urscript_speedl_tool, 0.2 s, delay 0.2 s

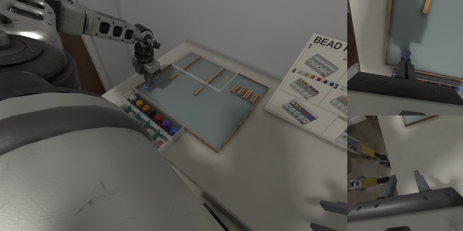R 309 399 39, -35 86 36, 71 0 71, 48. L -106 490 550, 0 100 1, 75 0 -67, 3. Base. Head 50 53. Camera 1342, 0 80 61, 100 0 0

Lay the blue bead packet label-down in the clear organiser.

speedl(in_tool([0.000, 0.000, 0.000, 0.00, 0.00, 0.00]), a=5) # right
rq_move(144) # right
speedl(in_tool([-0.182, 0.112, -0.036, -0.01, -0.01, 0.02]), a=5) # left
rq_move(244) # left
set_base([0.000, 0.000, 0.00])
set_head([0.00, 0.00])
